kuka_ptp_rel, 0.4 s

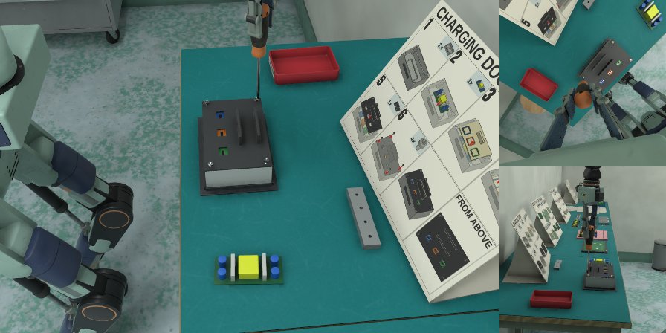R joints 34 31 54 96 -27 68 61, 519 44 243, 0 -1 -100, -57 -82 1, 31. Torso joints 355. Base. Camera 435 -707 687, 6 67 -74, 100 -8 0

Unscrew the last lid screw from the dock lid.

PTP_REL {A1 -6.41, A2 -4.29, A3 -10.71, A4 0.82, A5 7.33, A6 -2.30, A7 44.90}
GRIP(0.3)
